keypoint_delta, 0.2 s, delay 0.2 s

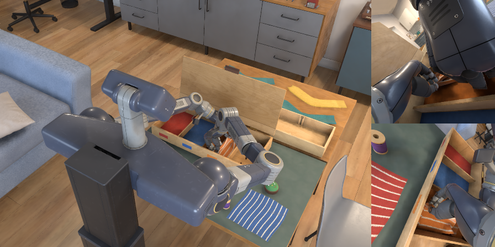R 135 1178 1150, 26 95 -17, -70 31 65, 0, tips 15 41 124, 21 55 126, 4 55 126, -12 49 122, -28 50 109. L 201 1178 1256, 33 94 -5, -90 33 28, 1, tips 15 -39 124, 21 -54 126, 4 -55 126, -12 -50 122, -28 -51 109. Base. Camera 1207, 0 66 75, 100 0 0

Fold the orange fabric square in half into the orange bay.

R494505503501501500501501500t500502500i500500499m500500500r500500500l500500500 L495505502504499500496502502t500499500i500501500m500500500r500500500l500500500 B500500500
